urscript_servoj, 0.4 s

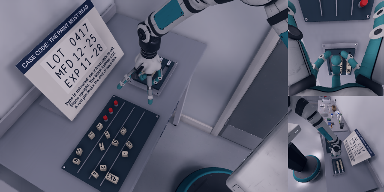R joints -4 50 93 8 38 33, 623 58 78, -3 8 -100, 82 -57 -7, 92, tips 0 -119 127, 112 -36 129, 13 18 146, 13 -17 94, -21 -7 146. Torso joints 855. Base. Camera 194 454 849, 41 -37 -83, -66 -75 0
servoj([-0.0657, 0.8767, 1.6286, 0.1357, 0.6593, 0.5723])
rq_move(106)
set_thumb([0.000, -0.119, 0.127])
set_index([0.112, -0.036, 0.129])
set_middle([0.013, 0.018, 0.146])
set_ring([0.013, -0.017, 0.094])
set_little([-0.021, -0.007, 0.146])
set_torso([0.855])
set_base([0.000, 0.000, 0.0000])

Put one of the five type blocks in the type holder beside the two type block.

servoj([-0.2682, 0.7794, 1.8274, 0.1722, 0.5368, 0.8728])
set_index([0.112, -0.037, 0.129])
set_middle([0.014, 0.019, 0.146])
set_base([0.000, 0.000, -0.0001])
